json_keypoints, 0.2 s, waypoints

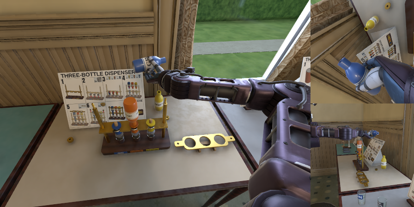R 602 -212 363, 89 14 44, 42 11 -90, 45, tips 5 19 107, 22 75 108, 2 78 111, -8 34 55, -18 33 50. Base. Head -23 43. Camera 127 -35 616, 67 -28 -68, -39 -92 0
{"arm": {"points": [495.5, -228.7, 310.3, 588.6, -215.6, 391.7, 616.0, -208.3, 333.4], "thumb": [5.2, 19.5, 106.5], "index": [21.7, 75.3, 107.6], "middle": [1.5, 78.3, 110.6], "ring": [-8.0, 33.6, 55.4], "little": [-17.7, 32.8, 50.2]}, "base": [0.0, 0.0, 0.000], "head": [-0.398, 0.752]}

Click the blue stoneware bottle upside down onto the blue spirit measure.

{"arm": {"points": [487.3, -175.6, 327.5, 582.7, -181.6, 404.3, 604.3, -163.8, 362.4], "thumb": [11.3, 52.3, 97.5], "index": [21.0, 60.4, 108.1], "middle": [1.3, 61.5, 109.6], "ring": [-8.0, 33.5, 54.5], "little": [-17.5, 32.8, 50.3]}, "base": [-0.3, 0.0, 0.000], "head": [-0.387, 0.750]}
